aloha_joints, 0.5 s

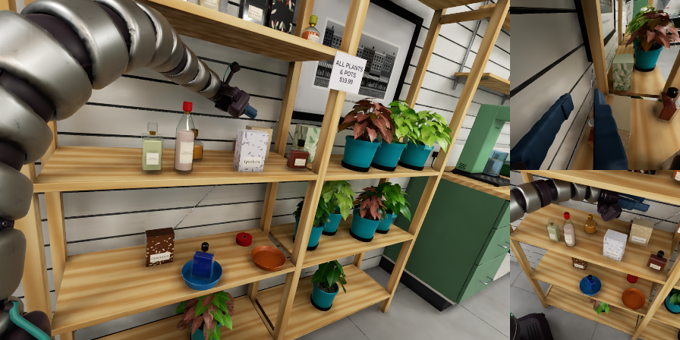R joints -36 13 16 13 87 -14 80, 879 9 1121, 87 -38 -33, -40 -92 -1, 50. Torso joints 26. Camera -34 -264 1200, 93 23 -30, 28 -95 15
[-0.629, 0.229, 0.276, 0.235, 1.517, -0.244, 1.393, 0.43, 0.026]

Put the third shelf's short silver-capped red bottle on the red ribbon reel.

[-0.783, 0.327, 0.213, 0.123, 1.786, -0.410, 1.358, 0.43, 0.026]
